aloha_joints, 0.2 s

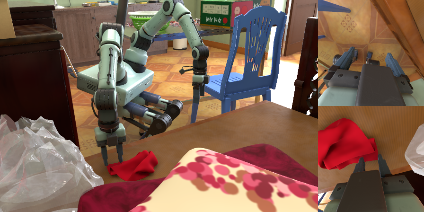R joints 52 36 -12 69 12 51 -20, 208 -652 29, 0 0 -100, -74 -67 0, 40. L joints -47 46 -22 93 -13 42 38, 359 -59 59, 0 0 -100, 0 -100 0, 94. Torso joints 15. Camera 680 -1348 574, -36 85 -39, 93 38 -3
[-0.823, 0.803, -0.387, 1.615, -0.221, 0.739, 0.671, 1.00, 0.901, 0.629, -0.204, 1.211, 0.208, 0.898, -0.342, 0.43, 0.015]

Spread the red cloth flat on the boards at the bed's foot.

[-0.823, 0.803, -0.387, 1.614, -0.221, 0.739, 0.671, 1.00, 0.905, 0.662, -0.198, 1.210, 0.214, 0.864, -0.347, 0.43, 0.015]
